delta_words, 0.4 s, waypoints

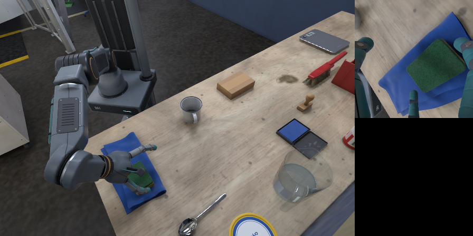R -159 595 299, 40 83 40, -59 56 -58, 137, tips 0 -77 147, 66 38 146, -66 38 146. Camera 662, -5 76 65, 100 6 0

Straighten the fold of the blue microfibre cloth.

R left 4 up 36 away 2 tipaway 0 open 1t500500499i501500500m500500500
